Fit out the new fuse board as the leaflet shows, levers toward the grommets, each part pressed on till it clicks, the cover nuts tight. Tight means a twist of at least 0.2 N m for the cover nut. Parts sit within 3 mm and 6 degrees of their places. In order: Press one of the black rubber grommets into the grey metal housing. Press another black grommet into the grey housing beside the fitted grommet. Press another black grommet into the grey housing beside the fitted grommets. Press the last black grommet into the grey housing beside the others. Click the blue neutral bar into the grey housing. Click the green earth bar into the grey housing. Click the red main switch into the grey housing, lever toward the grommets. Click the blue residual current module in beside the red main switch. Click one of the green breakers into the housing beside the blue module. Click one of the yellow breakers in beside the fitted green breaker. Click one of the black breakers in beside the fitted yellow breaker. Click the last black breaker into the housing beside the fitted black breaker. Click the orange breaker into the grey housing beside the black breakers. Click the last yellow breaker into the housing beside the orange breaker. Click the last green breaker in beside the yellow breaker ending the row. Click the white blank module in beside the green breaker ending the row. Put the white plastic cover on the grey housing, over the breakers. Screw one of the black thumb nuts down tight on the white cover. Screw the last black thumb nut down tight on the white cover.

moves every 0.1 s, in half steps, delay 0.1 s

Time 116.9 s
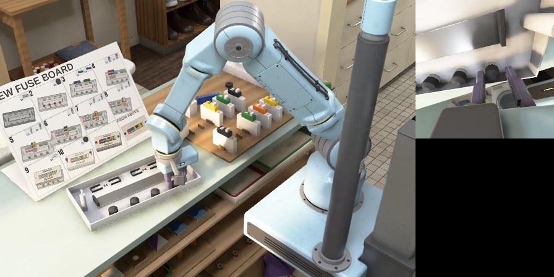C537 R472736511500600500585500553034e512618493

R498500498
R498486498
R498462500
R502436506500502502500
R503420518500508500500
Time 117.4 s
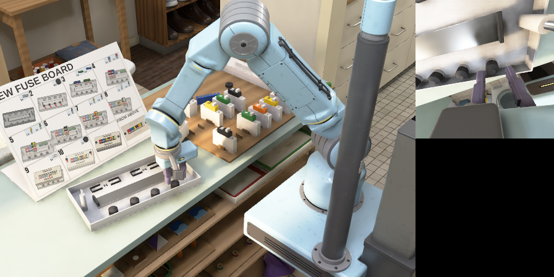C537 R472731511500600500585500552034e515616493

R510428545500520500496
R516454579500536500500
R521476601500546500500
R523490609500548500500
R525496609500550500500
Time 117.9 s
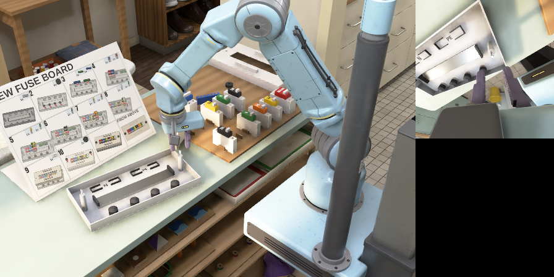C537 R475717530500600500597500526030e524609498

R525500611500552500500
R525500607500550500500e476516537
R525500607500550500500
R525500607500550500500
R525502609500550500500
